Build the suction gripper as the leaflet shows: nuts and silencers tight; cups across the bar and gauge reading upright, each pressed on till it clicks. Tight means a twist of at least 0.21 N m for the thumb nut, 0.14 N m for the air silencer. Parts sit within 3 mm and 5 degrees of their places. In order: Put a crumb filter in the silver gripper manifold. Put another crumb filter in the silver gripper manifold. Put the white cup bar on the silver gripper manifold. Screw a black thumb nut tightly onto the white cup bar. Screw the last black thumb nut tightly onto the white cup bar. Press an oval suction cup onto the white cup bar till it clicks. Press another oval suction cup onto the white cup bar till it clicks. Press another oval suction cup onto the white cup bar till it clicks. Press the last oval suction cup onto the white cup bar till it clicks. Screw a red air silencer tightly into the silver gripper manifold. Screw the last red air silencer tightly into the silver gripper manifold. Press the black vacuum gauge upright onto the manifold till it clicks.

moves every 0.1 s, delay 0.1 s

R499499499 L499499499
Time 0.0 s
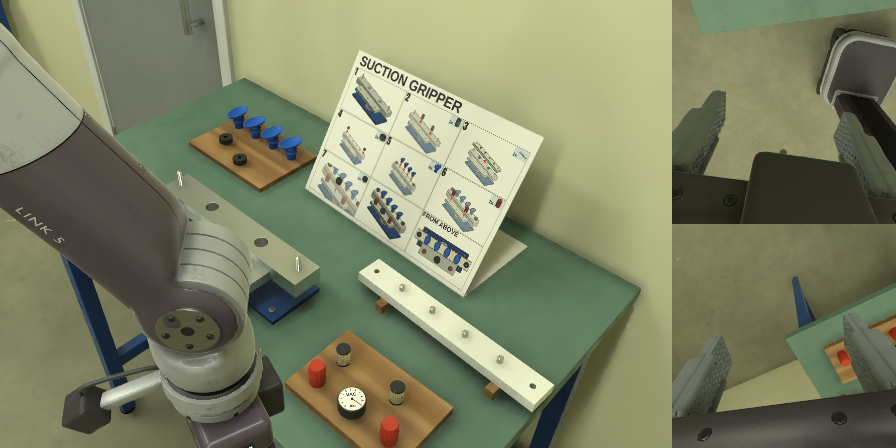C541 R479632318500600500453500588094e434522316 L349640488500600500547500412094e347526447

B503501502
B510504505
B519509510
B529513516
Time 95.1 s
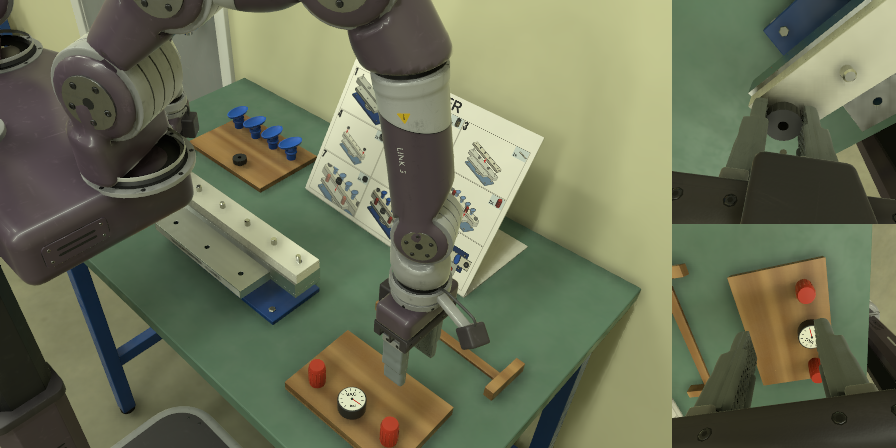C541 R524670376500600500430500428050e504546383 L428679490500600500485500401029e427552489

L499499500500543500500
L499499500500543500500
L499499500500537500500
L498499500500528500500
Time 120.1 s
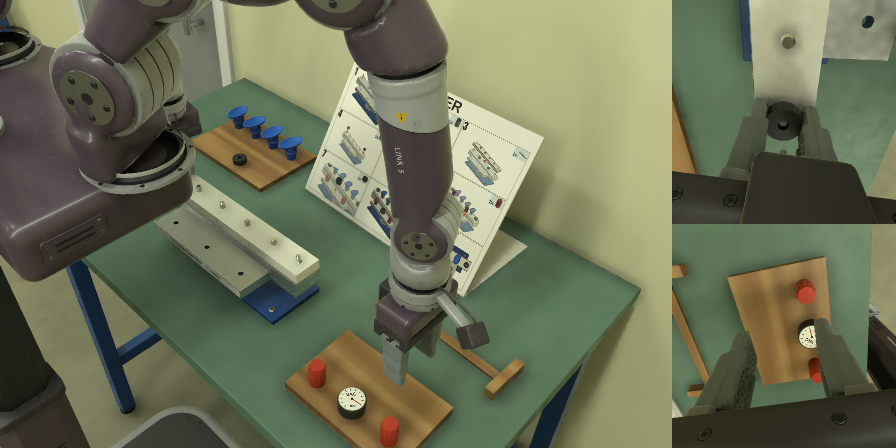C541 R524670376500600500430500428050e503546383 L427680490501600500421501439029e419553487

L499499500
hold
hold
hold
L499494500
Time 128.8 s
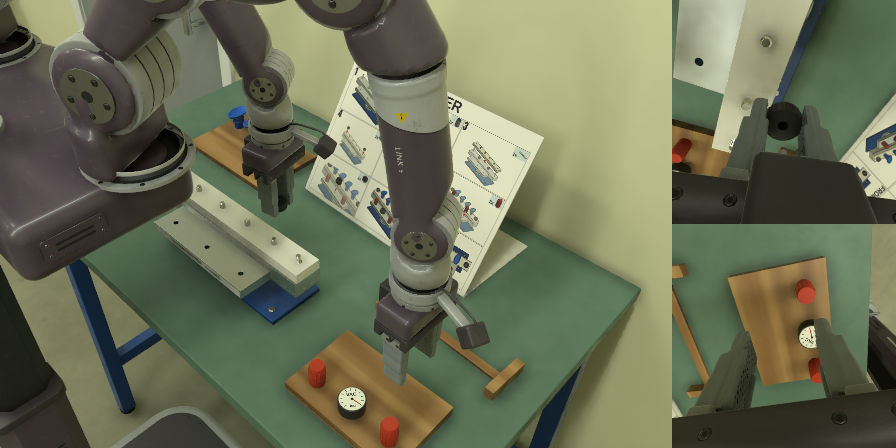C541 R524670376500600500430500428050e502546383 L478670450499600501556500583028e439555457

L516499464
L513499468
L510499476
L507499484
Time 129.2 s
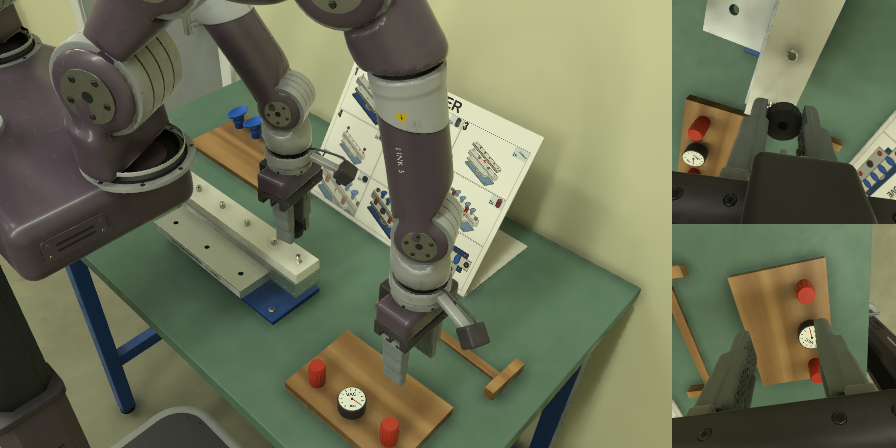C541 R524670376500600500430500428050e502546383 L484670437499600500556500583028e440559451

L502499492
hold
hold
hold
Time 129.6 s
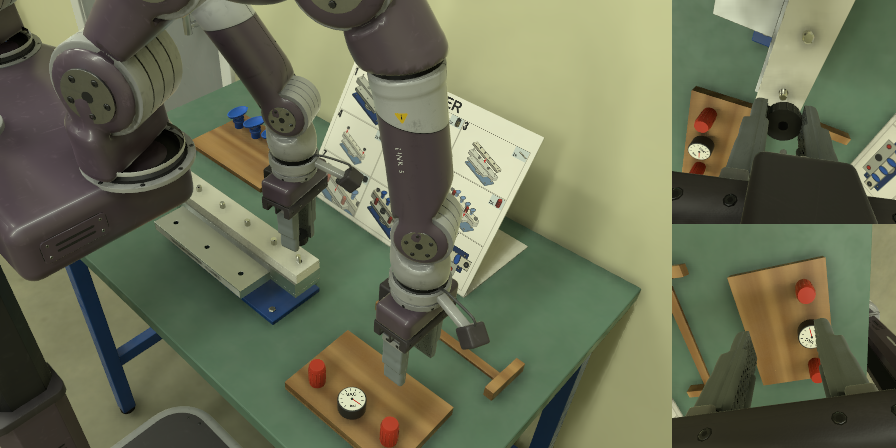C541 R524670376500600500430500428050e502546384 L486669434500600500556500583028e441560448

L499504500
L499509500
L499511500
L499510500
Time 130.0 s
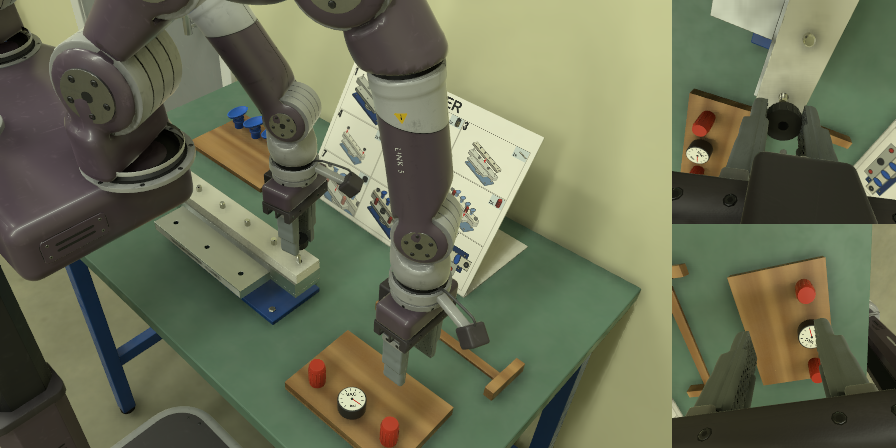C541 R524670376500600500430500428050e502546383 L486672434499600500556500583028e441562448

L498507500
L498503500
L498501500
hold
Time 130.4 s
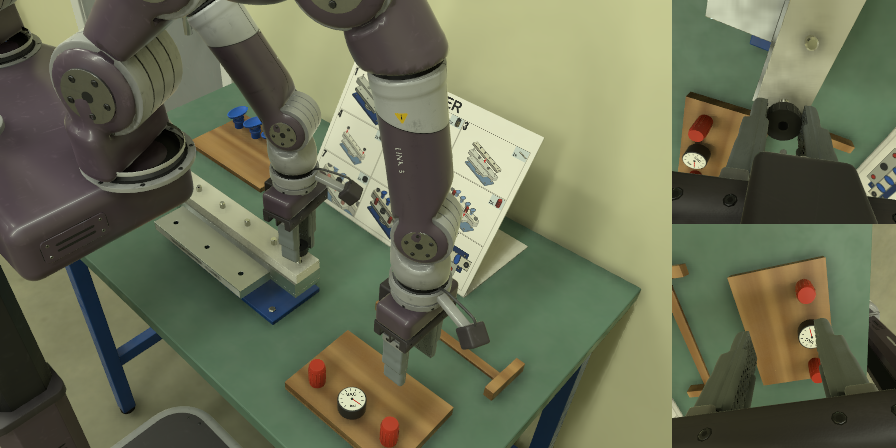C541 R524670376500600500430500428050e502546383 L486675434500600500556500583028e442565448

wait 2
L499500501
L499502501
L499502501
L499502500
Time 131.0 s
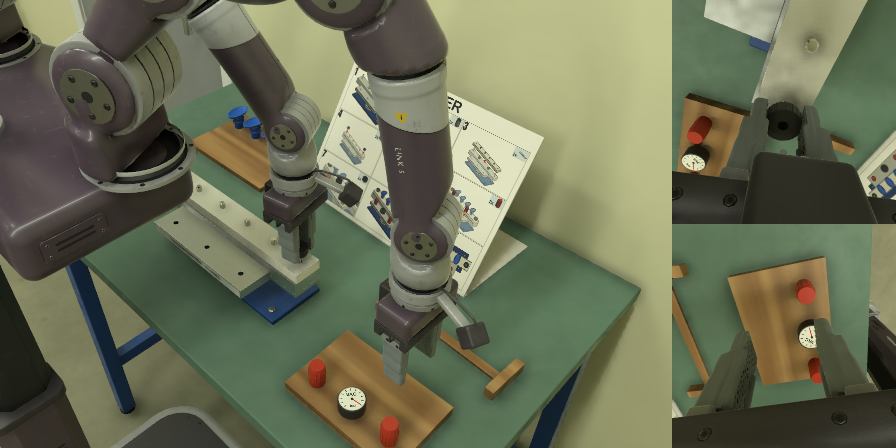C541 R524670376500600500430500428050e502546383 L485676434499600500556500583028e442565448

L499502500
hold
L499501501
L499501501
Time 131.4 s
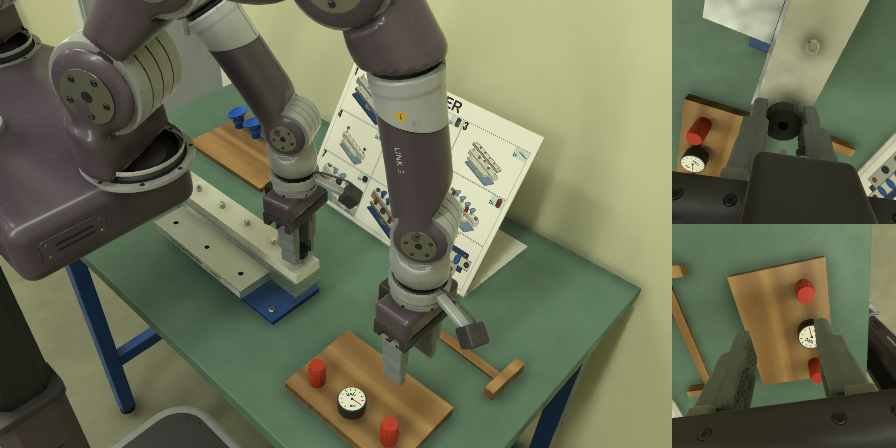C541 R524670376500600500430500428050e502546383 L485677434500600500556500583028e442566448

hold
hold
L499501500
L499502500
L499503500
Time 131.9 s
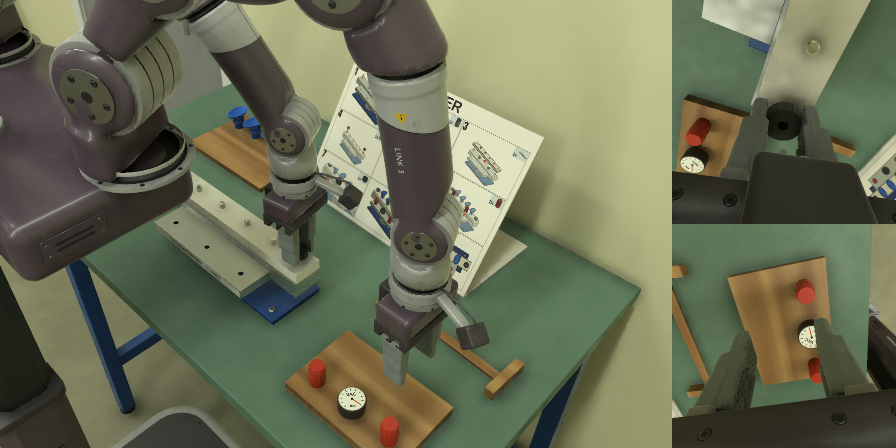C541 R524670376500600500430500428050e502546383 L485677434499600500556500583028e442566448

L499503500
hold
hold
L499500500500513500505
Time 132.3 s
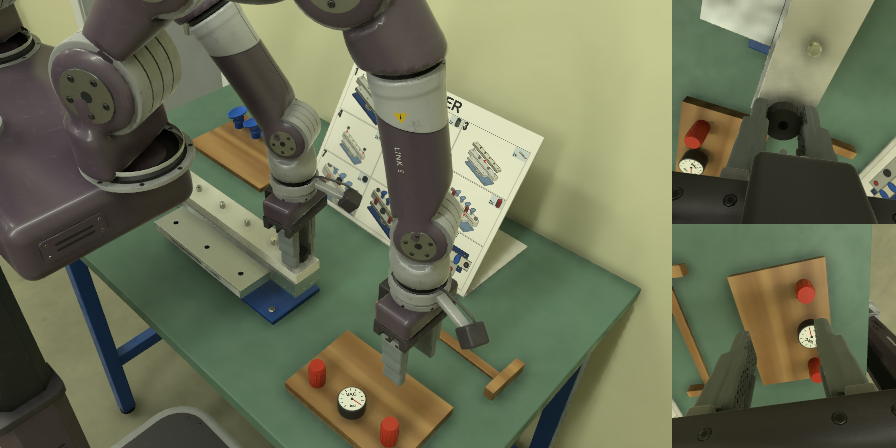C541 R524670376500600500430500428050e502546383 L485678434499600500556500583028e443567448

L499501500500528500500
L499501500500541500500
L499501500500549500500
L499501500500553500500
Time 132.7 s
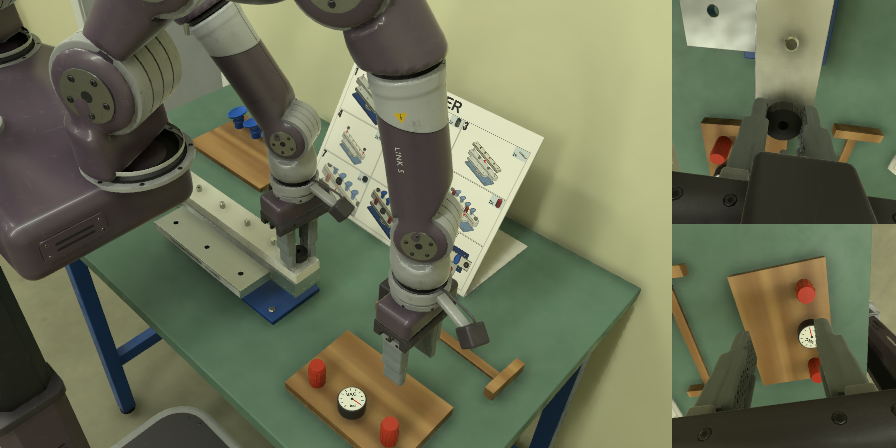C541 R524670376500600500430500428050e502546383 L485678434499600500582500558028e443567448

L499501500500554500500
L499501500500554500500
L499501500499554500500
L499501500499554500500
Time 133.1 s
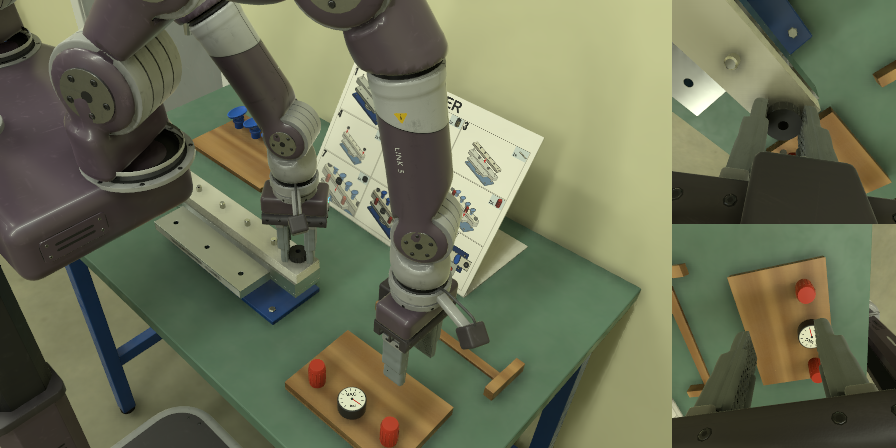C541 R524670376500600500430500428050e502546383 L485678434500600501596500472028e443567448

L499501500500554500500
Re501501499 L499501500500554500500e498505500
L499501500500554500500
L498501500500554500500
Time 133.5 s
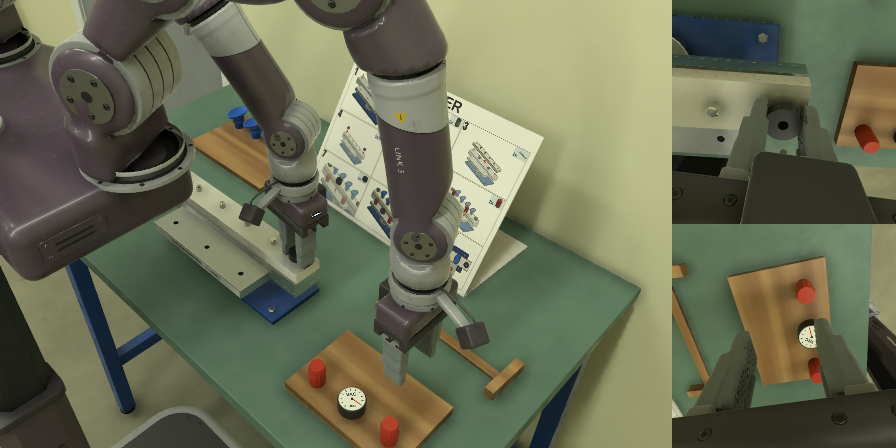C541 R524670376500600500430500428050e502546383 L485678434500600500556500417028e442568448

L498501501500554500500
L498501501500554500500
L498501501500554500500
L498501501500554500500
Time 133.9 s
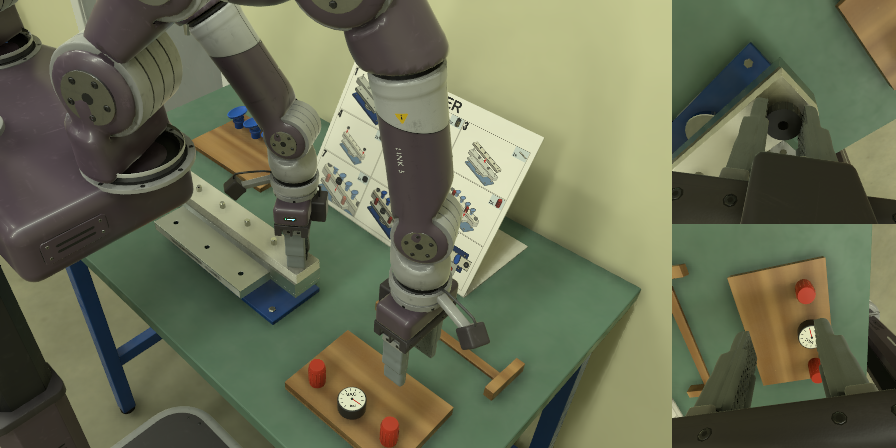C541 R524670376500600500430500428050e503546383 L485678434500600500479500402028e442568448

L498501501500554500500
L498501501500554500500
L498501501500554500500
L498501501500554500500
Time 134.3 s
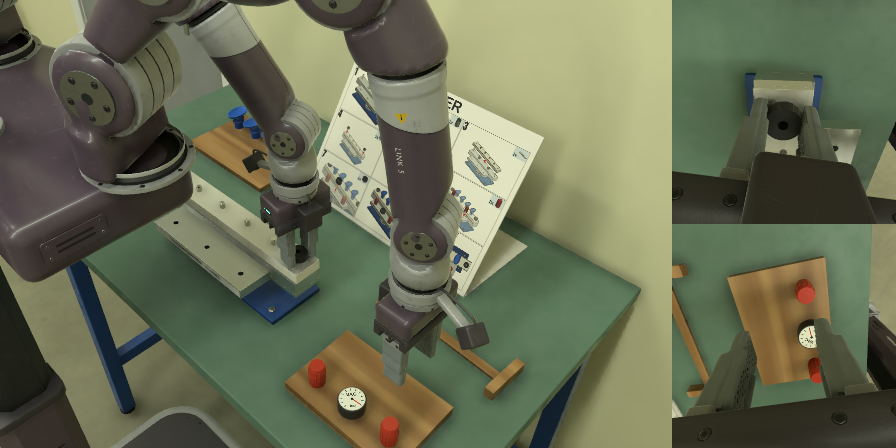C541 R524670376500600500430500428050e502546383 L485679434500600500410500456028e442568448

L498501501500554500500
L498501501500554500500
L498501501500554500500
L499501501500554500500
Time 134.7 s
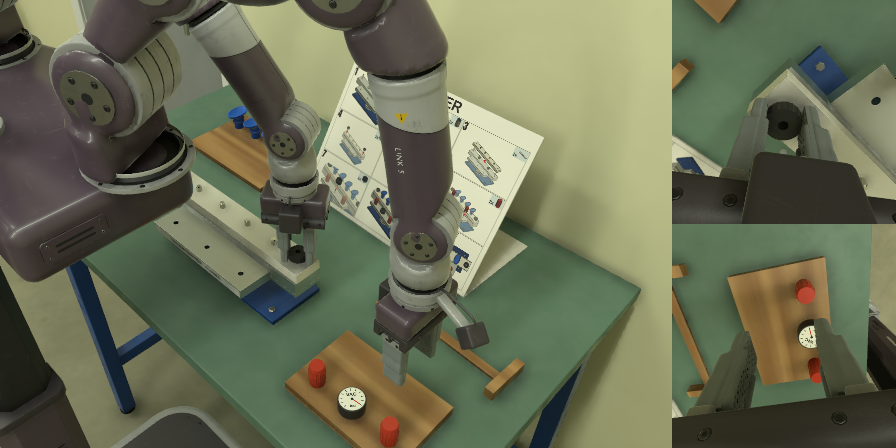C541 R524670376500600500430500428050e502546383 L485679434500600500403500525028e442568448

L499501501500554500500
L499501501500554500500
L499502501500553500500
L499502500500545500500
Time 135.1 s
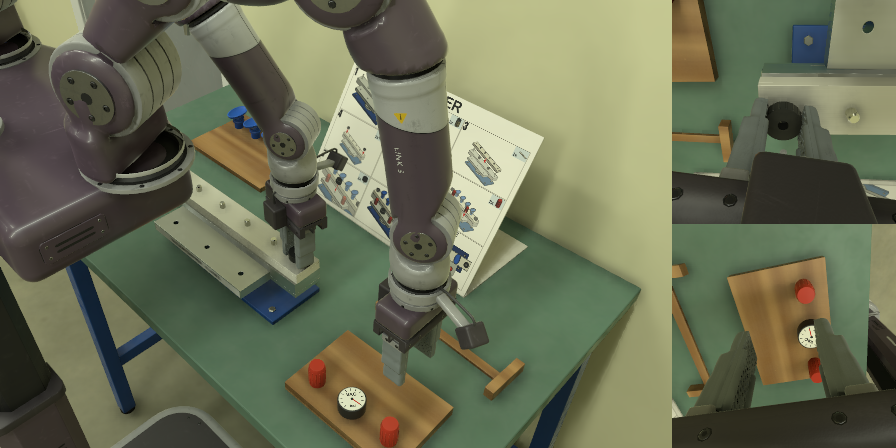C541 R524670376500600500430500428050e502546383 L485679434500600500459500591028e443568448

L499501500500535500500
L499501500500520500500
hold
L499501500500502500500
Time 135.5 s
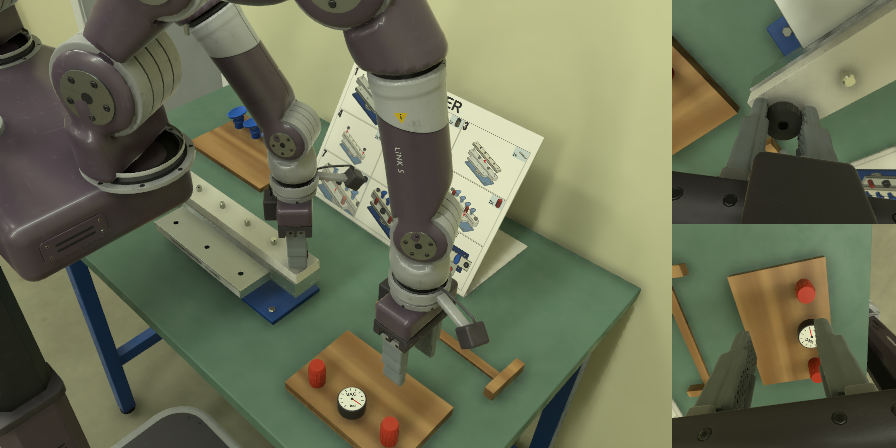C541 R524670376500600500430500428050e503546383 L485679434500600500500500600028e443568448

hold
hold
L499501500500500500515
L499501500500500500511
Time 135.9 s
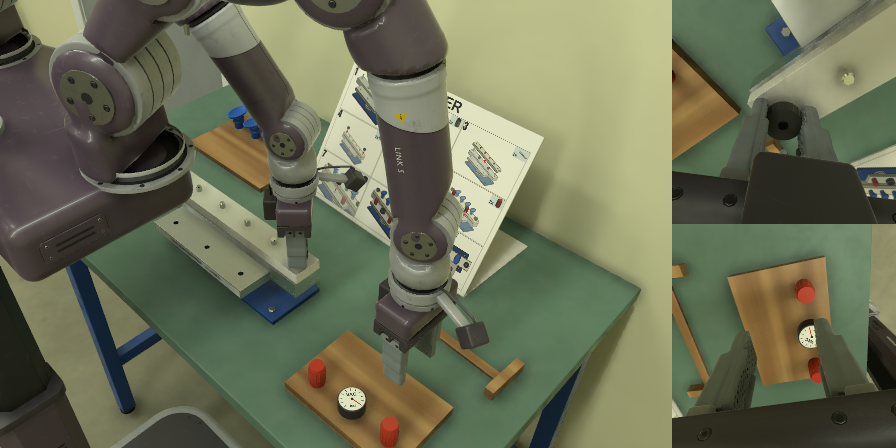C541 R524670376500600500430500428050e503546383 L485679434500600500501500600028e443568448

hold
hold
L498499501
hold
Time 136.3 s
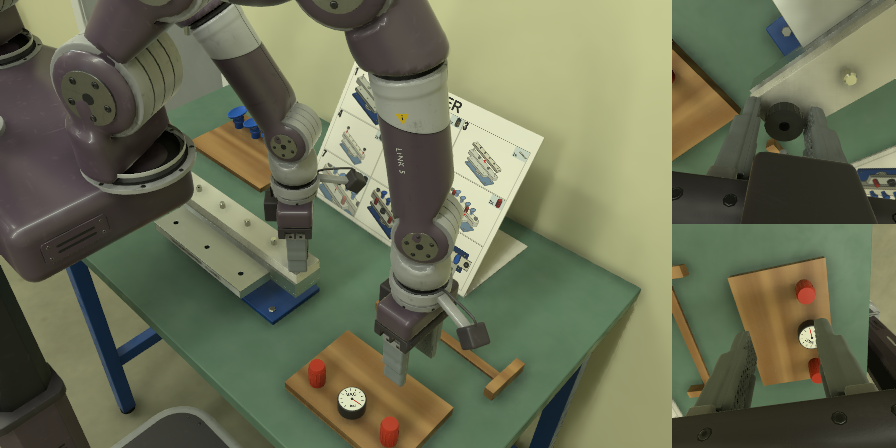C541 R524670376500600500430500428050e502546383 L485679434499600500501500600039e443568447

L498499500500498499500
L499499500500487499500
L499499500500473500500
L499499501500460500500
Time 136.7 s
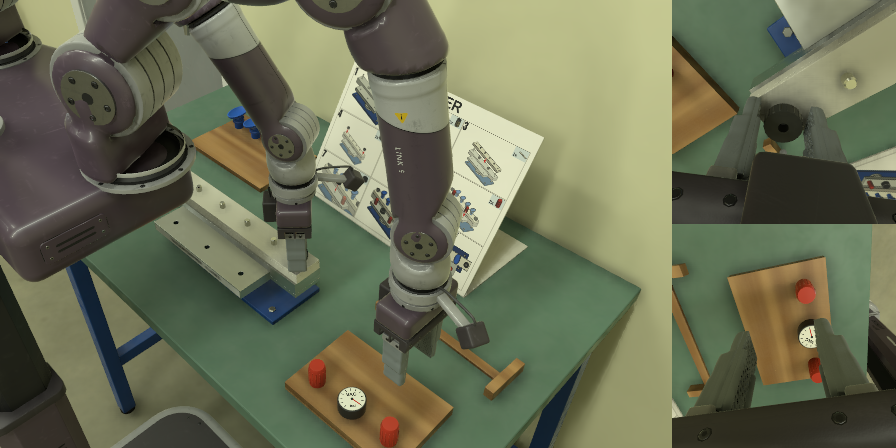C541 R524670376500600500430500428050e502546383 L485679434500600500493500600039e442568447

L499499501500451500500
L499499501500448500500
L499499501500447500500
L499499500500446500500
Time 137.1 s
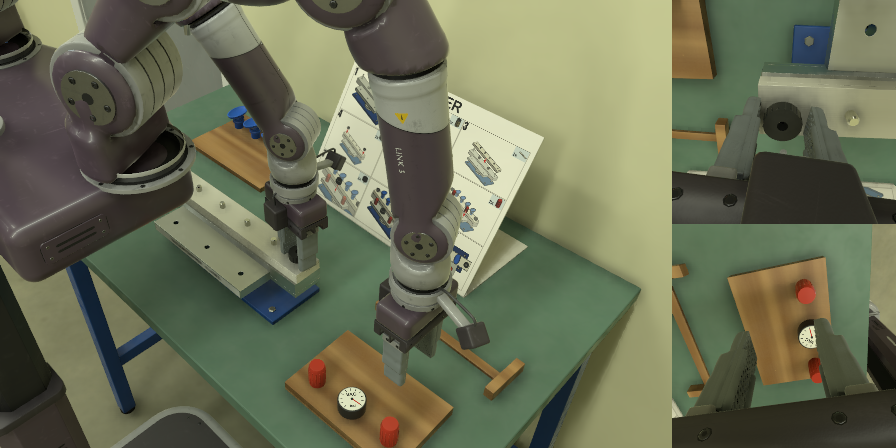C541 R524670376500600500430500428050e502546383 L485679435500600500431500573039e443568448

L499499500500446500500
L499500500500447500500
Re502501499 L498500500500447500500e497504500
L498499500500447500500
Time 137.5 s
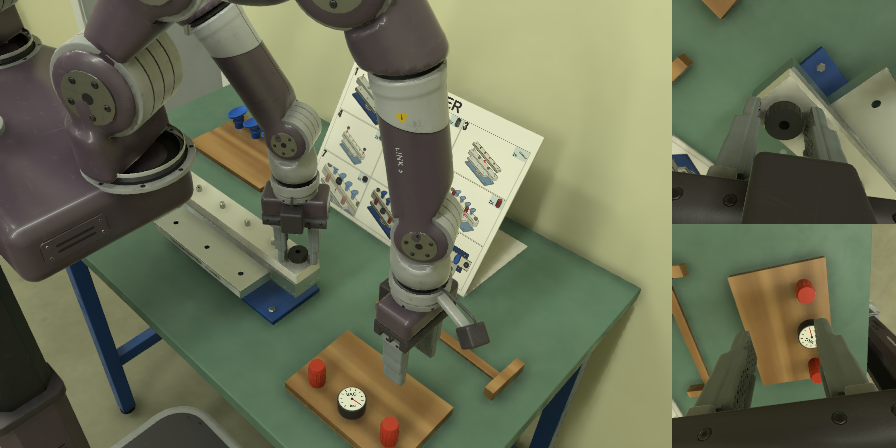C541 R524670376500600500430500428050e503546383 L485679434500600500400500491039e442568448

L499499500500447500500
L499499500500447500500
L498499500500447500500
L499499500500447500500
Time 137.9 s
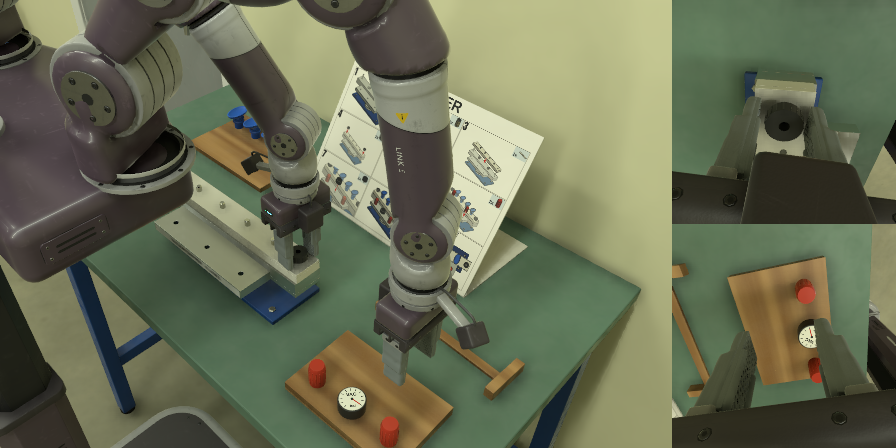C541 R524670376500600500430500428050e503546383 L485679434500600500430500429039e442568448

L499500500500447500500
L499499501500447500500
L498499501500447500500
L498499500500446500500
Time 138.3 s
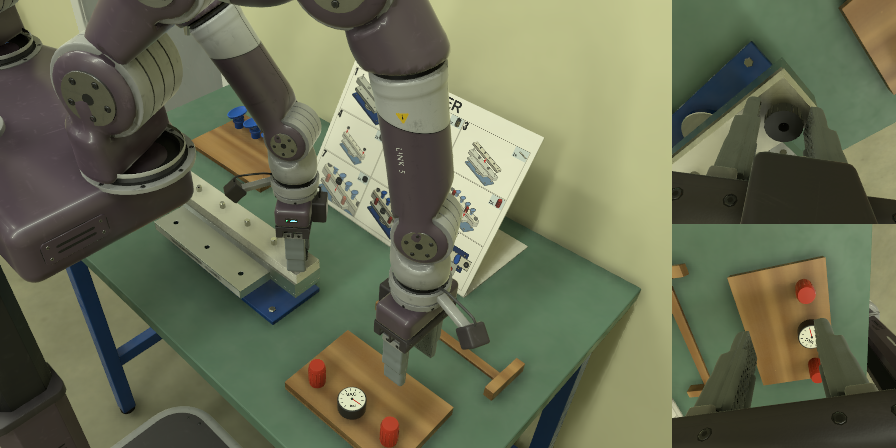C541 R524670376500600500430500428050e503546383 L485679434500600500502500400039e442568448

L498499500500447500500
L499499500500447500500
L499499500500447499500
L498499500500447500500
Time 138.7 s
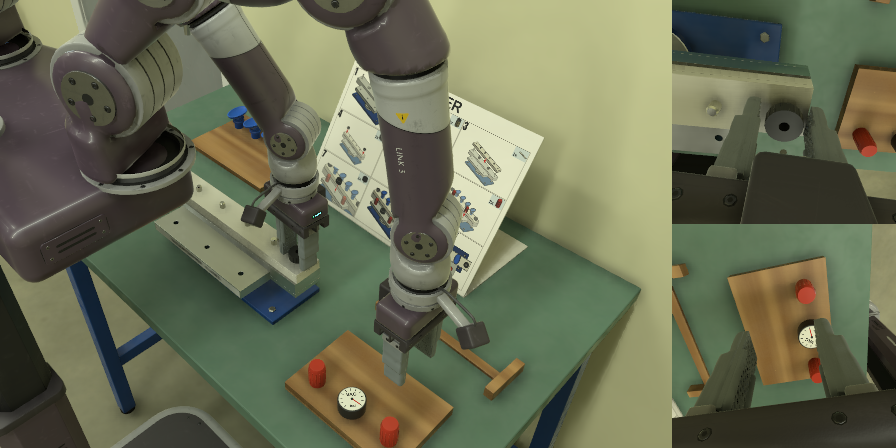C541 R524670376500600500430500428050e503546383 L485679434500600500580500440039e442568448

L498499500500447500500
L499499501500447500500
L499499500500447500500
L499499500500446500500
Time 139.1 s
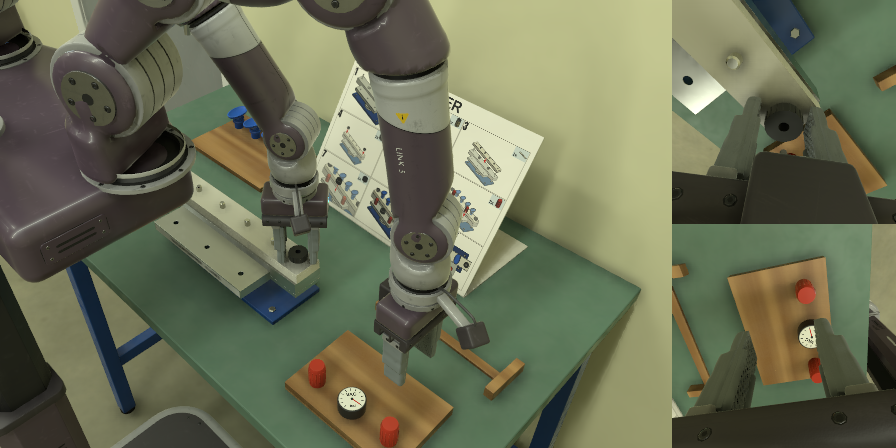C541 R524670376500600500430500428050e503546383 L485679434499600500600501506039e443568448

L499499500500448499500
L499499500500456499500
L499499500500466500500
L499499500500481500500
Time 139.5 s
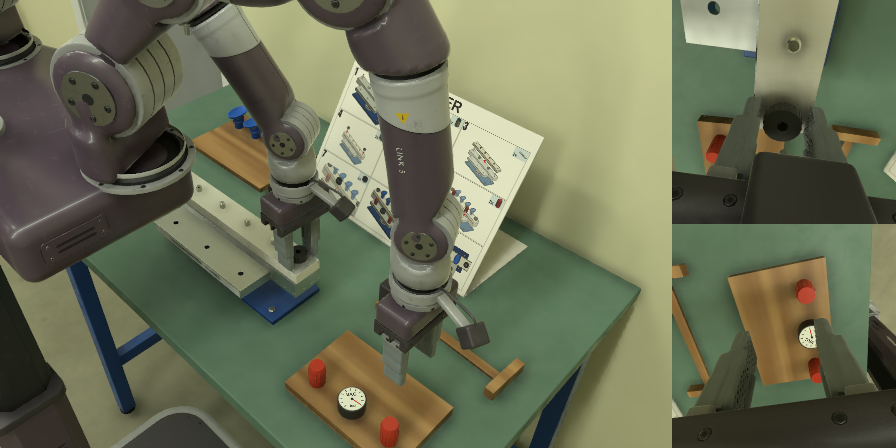C541 R524670376500600500430500428050e503546383 L485679434500600500569500572039e443568448

hold
L498499500500499500500
hold
hold
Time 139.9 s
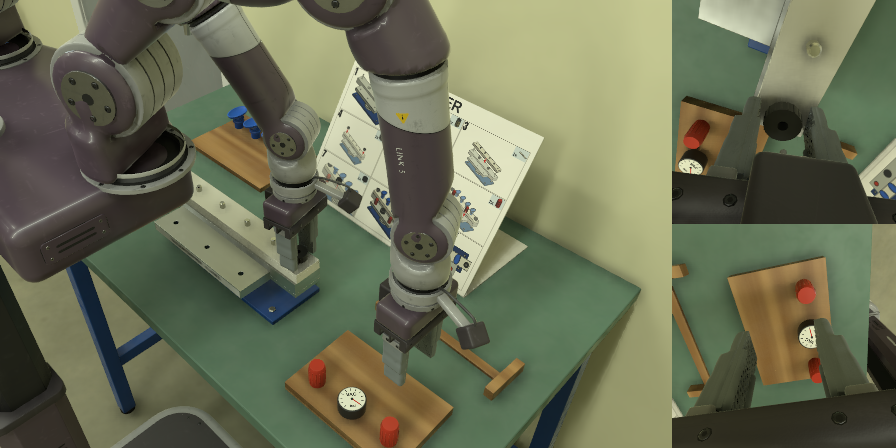C541 R524670376500600500430500428050e503546383 L485679434500600500555501583039e443568448

L499499500500501500496
hold
L499499501500500500496
hold
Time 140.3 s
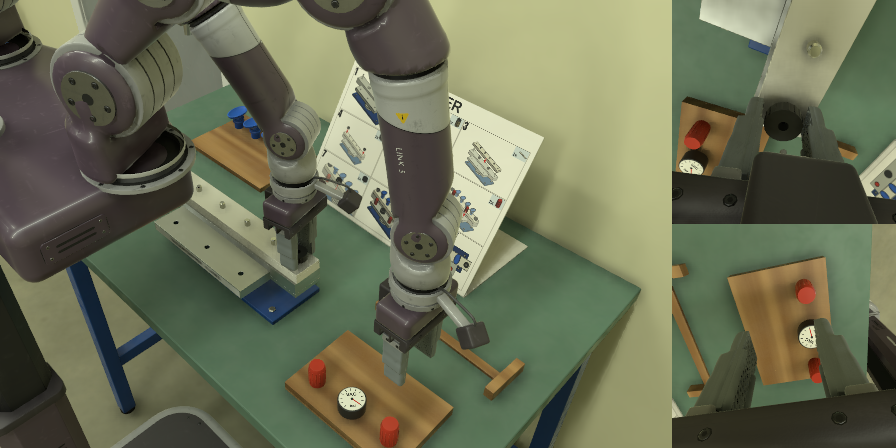C541 R524670376500600500430500428050e503546383 L485679434499600500556501583035e443568448

L499499500500500500496
hold
L499499500500500499496
hold
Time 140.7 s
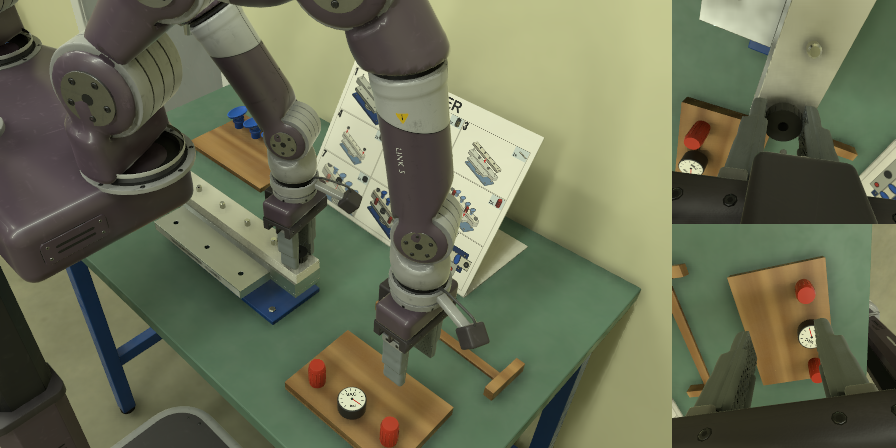C541 R524670376500600500430500428050e503546383 L485679434499600500556501583030e443568448

L499499500500500500496
hold
hold
hold
L499499500500512500505
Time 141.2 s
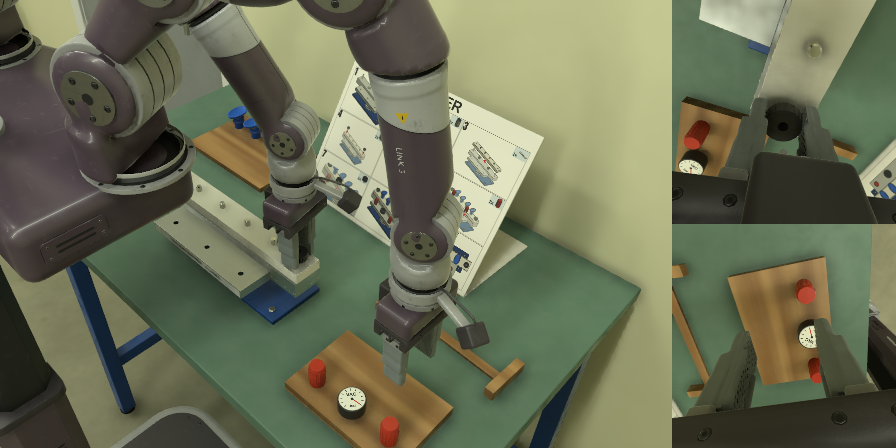C541 R524670376500600500430500428050e503546383 L485679434500600500556500583029e443568448

L499499500500526500500
L499499501500538500500
L500499501500546500500
L499499500500549500500
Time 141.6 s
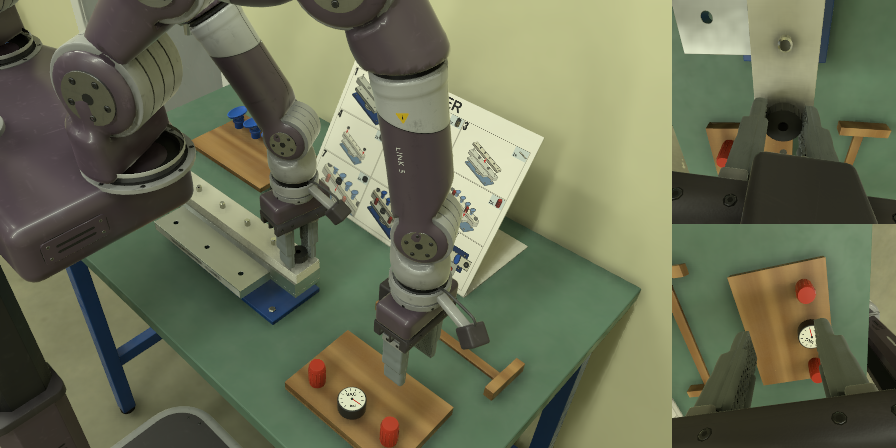C541 R524670376500600500430500428050e503546383 L485679434500600500586501552029e443568448

L499499500500549500500
L499499500500550500500
L499499500500550500500
L499499500500550500500
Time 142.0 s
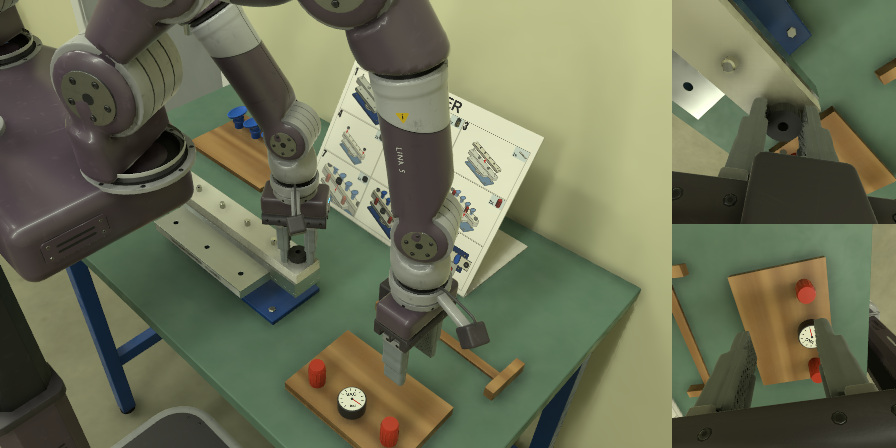C541 R524670377500600500430500428050e503546383 L485679434500600500598500480029e443568448

L499499500500550500500
L498499500500550500500
L498499500500550500500
L498499500500549500500
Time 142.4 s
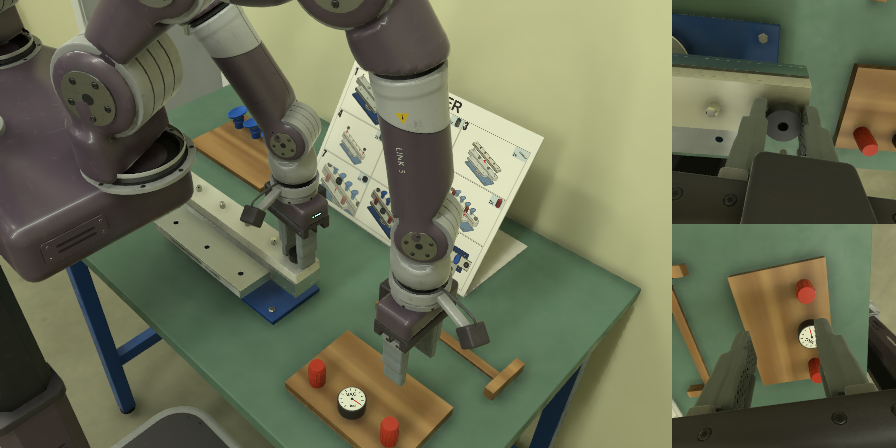C541 R524670376500600500430500428050e503546383 L485679434500600500558500418029e443568448

L498499500500549500500
L498499500500550500500
Re502501499 L498499501500550500500e497503501
L498499501500549500500
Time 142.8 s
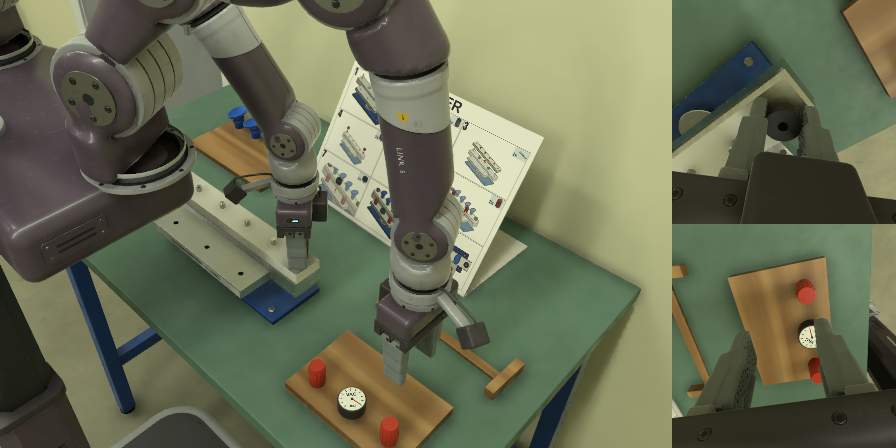C541 R524670376500600500430500428050e503546383 L485679434500600500487500401029e443567448

L498499500500550500500
L498499500500550500500
L498499500500549500500
L498499501500550500500
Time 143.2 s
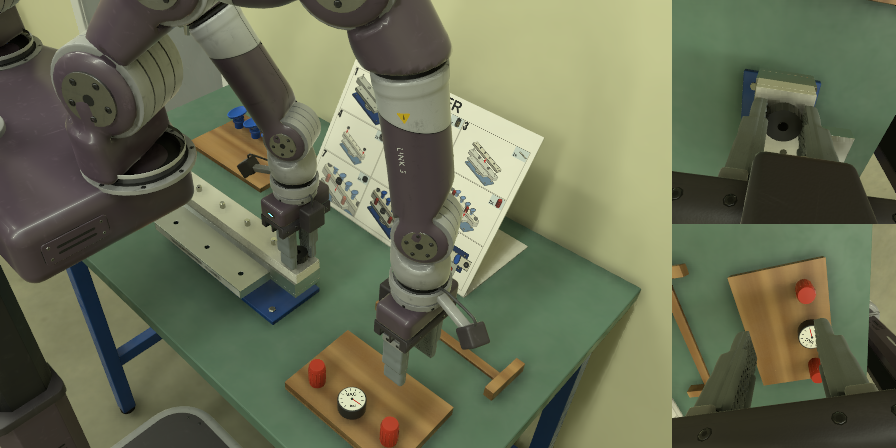C541 R524670376500600500430500428050e503546383 L485679434500600500423500436029e442568448

L498499501500550500500
L498499501500550500500
L498499501500549500500
L498499501500549500500
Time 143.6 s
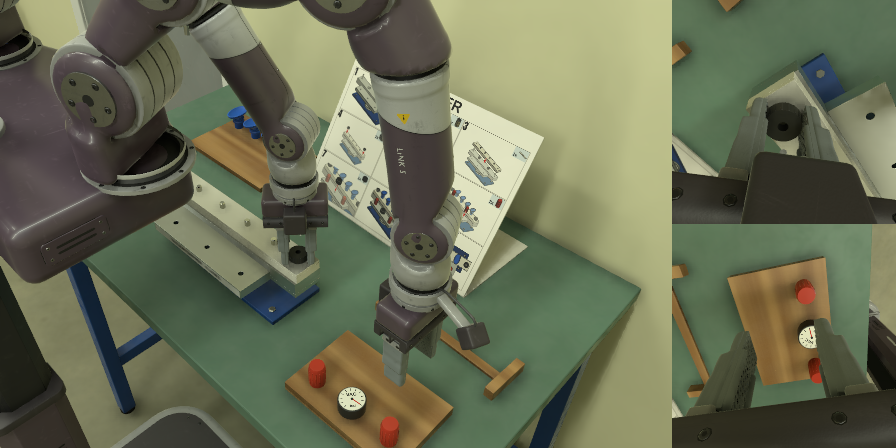C541 R524670376500600500430500428050e503546383 L485679434500600500400501506029e442568448

L499499501500550500500
L499500501500550500500
L499500501500550500500
L499500501500550500500
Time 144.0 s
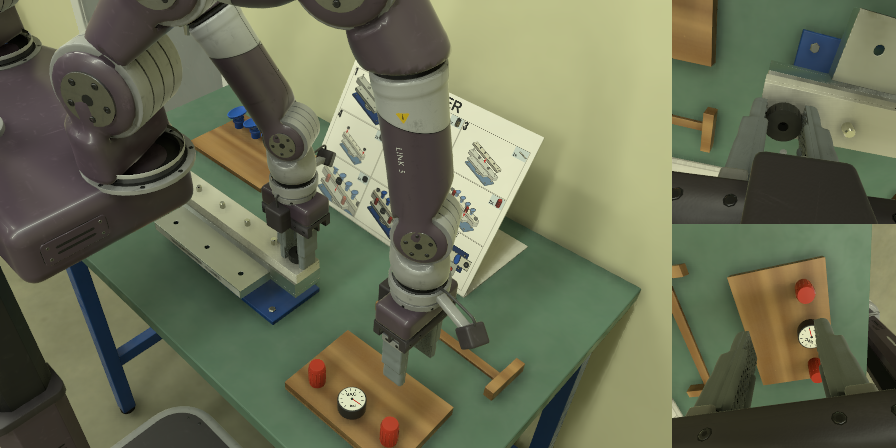C541 R524670376500600500430500428050e503546383 L485679434500600499431501573029e442568448

L499500501500548500500
L499500501500541500500
L500499501501532500500
L500499501500518500500
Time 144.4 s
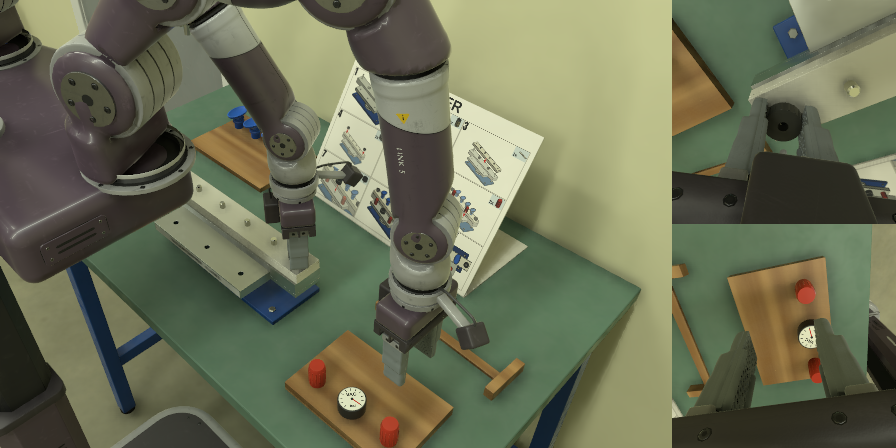C541 R524670376500600500430500428050e503546383 L485679434500600499490501600029e443568448

L500499501500506500500
hold
hold
L500499501500500499515
L500499501500500499510
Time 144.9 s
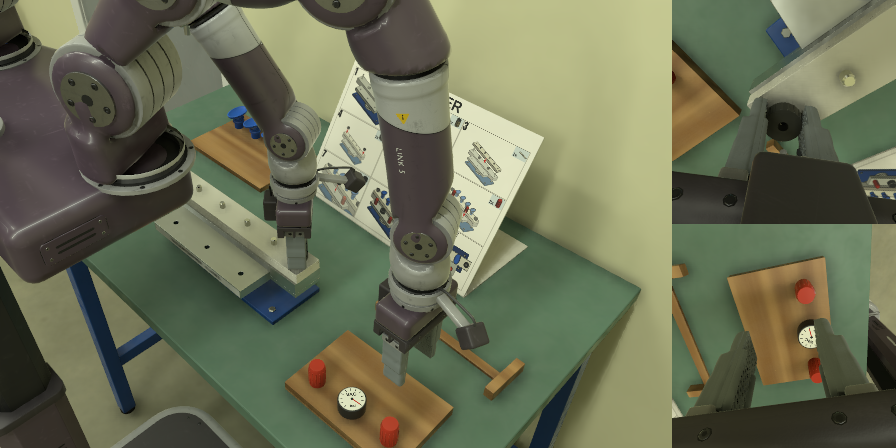C541 R524670376500600500430500428050e503546383 L485679434499600500501500600029e443568448

hold
hold
hold
hold
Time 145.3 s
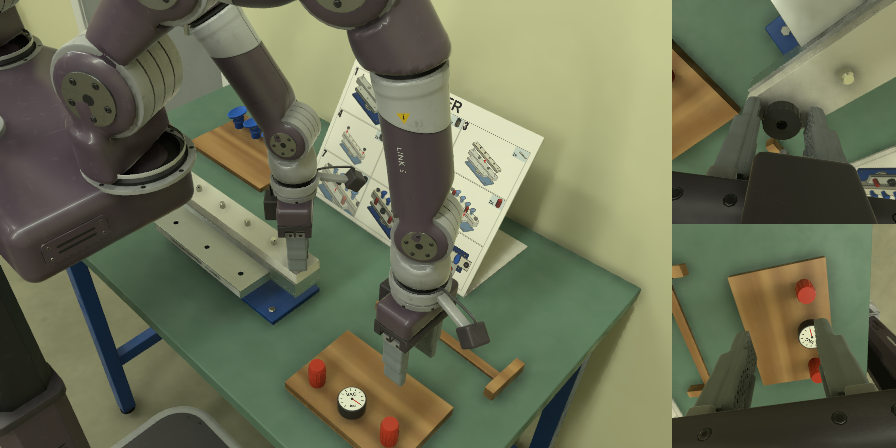C541 R524670376500600500430500428050e503546383 L485679435500600499501501600039e443568448

L498499499500493500500
L498499500500480500500
L499499500500466500500
L499499500500455500500
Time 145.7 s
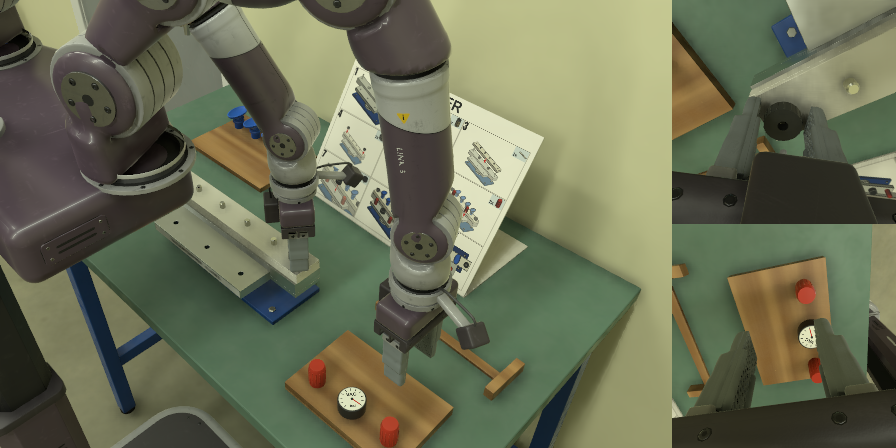C541 R524670376500600500430500428050e503546383 L485679435500600499473500596039e443568448

L499499500500449500500
L499499500500447500500
L499499500500446500500
L498499500500446500500
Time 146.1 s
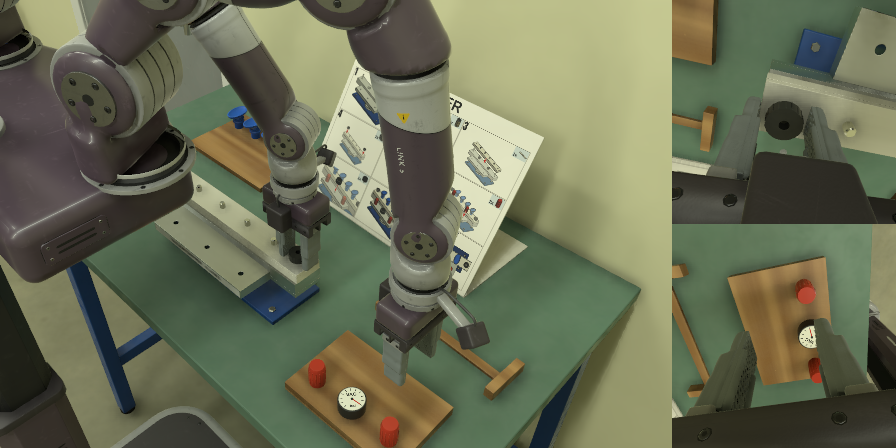C541 R524670376500600500430500428050e503546383 L485679434500600499418500557039e443568448

L498499501500447500500
L498499501500447500500
L499499501500447500500
L499499500500447500500
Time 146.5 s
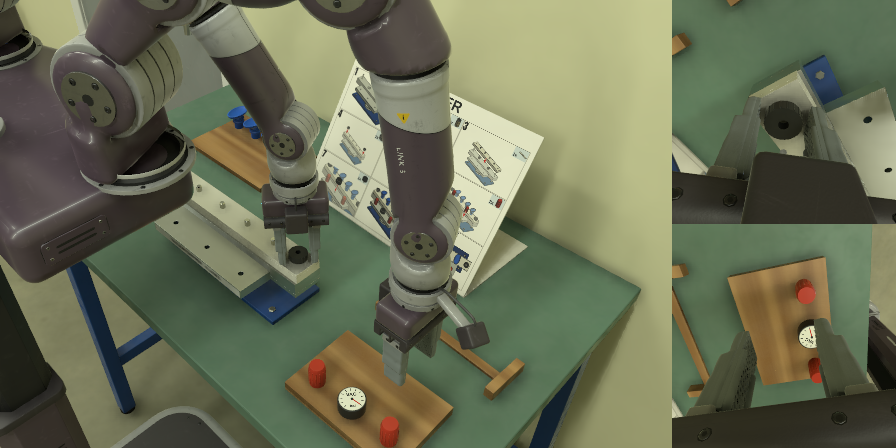C541 R524670376500600500430500428050e503546383 L485679434501600500402501480039e443567448

L498500500500447501500
L498500500500447501500
L499499500500447500500
L499499500500447499500
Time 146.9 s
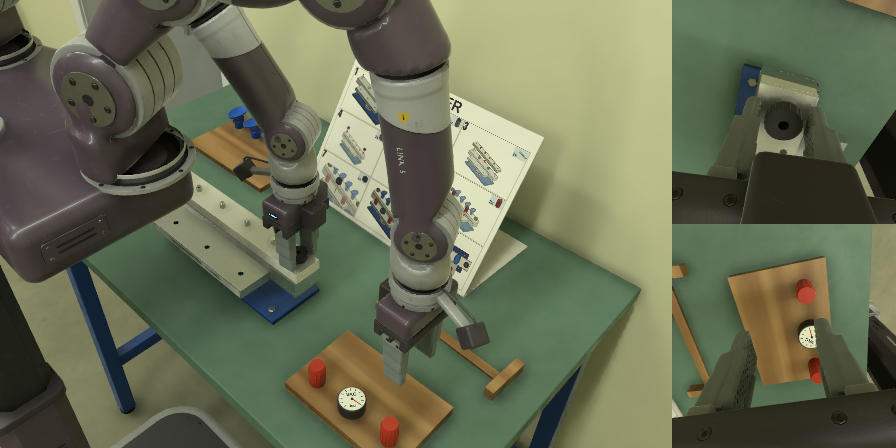C541 R524670376500600500430500428050e503546383 L485679434500600500446500416039e443568448

L498499501500447500500
L498499501500447500500
L499499500500446500500
L499499500500447500500
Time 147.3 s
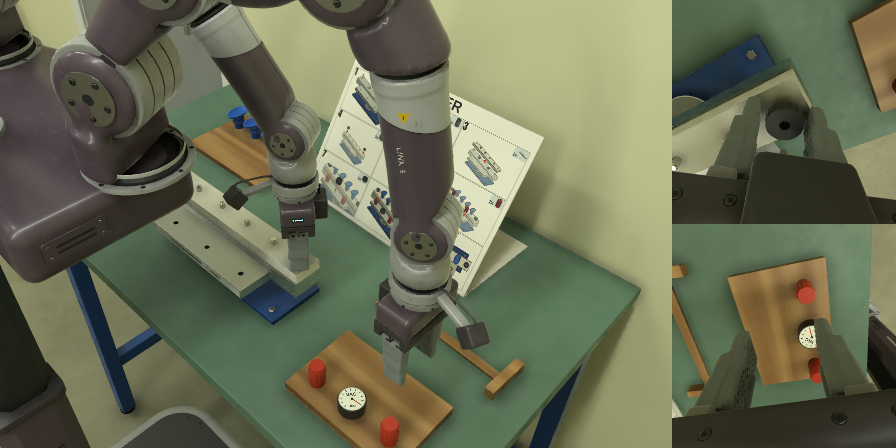C541 R524670376500600500430500428050e503546383 L485679434500600501523501403039e443567448

L499499500500447500500
L499500500500447499500
L499500500500447499500
L498499501500447500500
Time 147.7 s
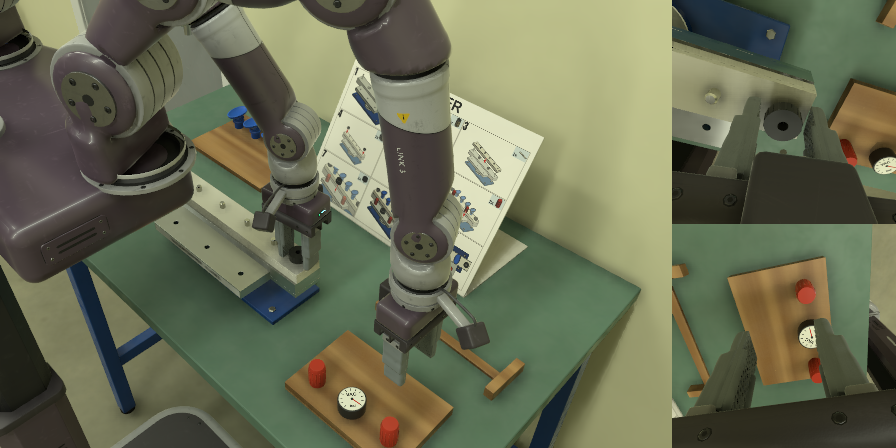C541 R524670376500600500430500428050e503546383 L485679434500600501586500449039e443568447

L499499501500447500500
L499499500500446500500
L498500500500447499500
L498500500500447499500
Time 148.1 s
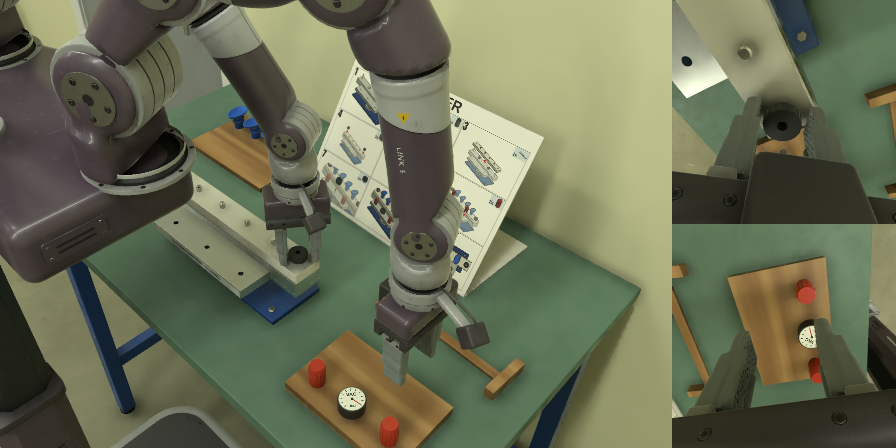C541 R524670376500600500430500428050e503546383 L486679434499600500597501526039e443568448

L499499500500451500500
L499499500500460500500
L499499500500474500500
L498499500500488500500
